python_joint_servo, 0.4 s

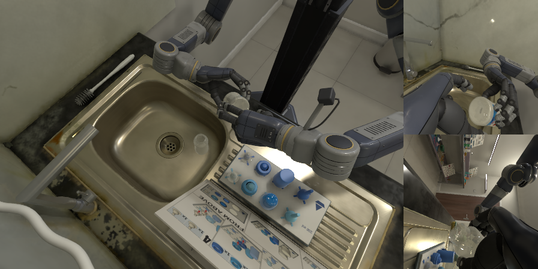R joints 18 35 -32 80 98 -99 -132, 438 25 285, 24 84 -49, -88 40 26, 47, tips 16 12 124, 21 73 126, 4 75 126, -12 78 122, -28 73 109. L joints 49 66 -74 81 123 -69 -19, 475 71 341, -43 -60 -68, -63 73 -25, 86, tips 15 3 124, 23 -96 126, 6 -100 126, -10 -40 66, -21 -39 59. Torso joints 628. Base. Camera 748 197 835, -28 -30 -91, -66 75 -4
right.servo_j([0.317, 0.610, -0.562, 1.391, 1.704, -1.727, -2.296])
right.gripper.move(0.047)
right.move_thumb(0.016, 0.012, 0.124)
right.move_index(0.021, 0.073, 0.126)
right.move_middle(0.004, 0.075, 0.126)
right.move_ring(-0.012, 0.078, 0.122)
right.move_little(-0.028, 0.073, 0.109)
left.servo_j([0.857, 1.145, -1.293, 1.420, 2.145, -1.198, -0.333])
left.gripper.move(0.086)
left.move_thumb(0.015, 0.003, 0.124)
left.move_index(0.023, -0.096, 0.126)
left.move_middle(0.006, -0.100, 0.126)
left.move_ring(-0.010, -0.040, 0.066)
left.move_little(-0.021, -0.039, 0.059)
torso.move(0.628)
base.move(0.000, 0.000, 0.000)

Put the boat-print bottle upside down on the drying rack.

right.servo_j([0.317, 0.609, -0.562, 1.390, 1.703, -1.727, -2.299])
right.gripper.move(0.032)
right.move_thumb(0.015, 0.036, 0.120)
right.move_index(0.020, 0.059, 0.122)
right.move_middle(0.004, 0.068, 0.123)
right.move_ring(-0.012, 0.076, 0.122)
right.move_little(-0.027, 0.072, 0.108)
left.servo_j([0.858, 1.119, -1.333, 1.453, 2.125, -1.149, -0.335])
left.gripper.move(0.075)
left.move_thumb(0.015, -0.003, 0.125)
left.move_index(0.023, -0.090, 0.125)
left.move_middle(0.006, -0.094, 0.126)
left.move_little(-0.021, -0.040, 0.059)
torso.move(0.629)
